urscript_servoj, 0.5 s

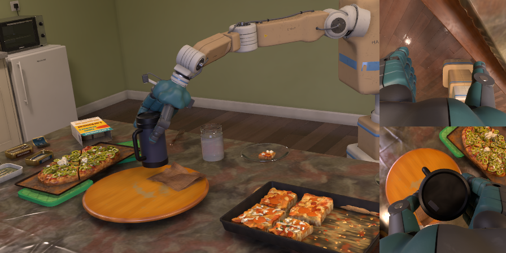R joints 1 89 51 -117 65 -37, 322 -979 193, 6 -57 -82, -100 -9 -1, 79, tips 0 -52 180, 43 53 184, 14 53 184, -14 53 184, -43 53 183. L joints 54 16 65 19 -116 100, 652 242 94, -2 0 -100, 0 -100 0, 156, tips 0 97 180, 43 -93 183, 14 -93 183, -14 -93 183, -43 -93 183. Torso joints 440. Camera 1952 -1021 728, -95 10 -31, 13 99 -9
servoj([0.0225, 1.5538, 0.8910, -2.0401, 1.1327, -0.6444]) # right
rq_move(126) # right
set_thumb([0.000, -0.052, 0.180]) # right
set_index([0.043, 0.053, 0.184]) # right
set_middle([0.014, 0.053, 0.184]) # right
set_ring([-0.014, 0.053, 0.184]) # right
set_little([-0.043, 0.053, 0.183]) # right
servoj([0.9445, 0.2809, 1.1304, 0.3232, -2.0221, 1.7398]) # left
rq_move(0) # left
set_thumb([0.000, 0.097, 0.180]) # left
set_index([0.043, -0.093, 0.183]) # left
set_middle([0.014, -0.093, 0.183]) # left
set_ring([-0.014, -0.093, 0.183]) # left
set_little([-0.043, -0.093, 0.183]) # left
set_torso([0.440])

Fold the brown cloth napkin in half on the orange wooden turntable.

servoj([-0.0320, 1.5976, 1.1351, -2.0654, 1.2280, -0.4078]) # right
rq_move(151) # right
set_thumb([0.000, -0.027, 0.176]) # right
set_index([0.043, 0.041, 0.183]) # right
set_middle([0.014, 0.042, 0.183]) # right
set_ring([-0.014, 0.041, 0.183]) # right
set_little([-0.043, 0.042, 0.183]) # right
servoj([0.9444, 0.2800, 1.1313, 0.3225, -2.0222, 1.7401]) # left
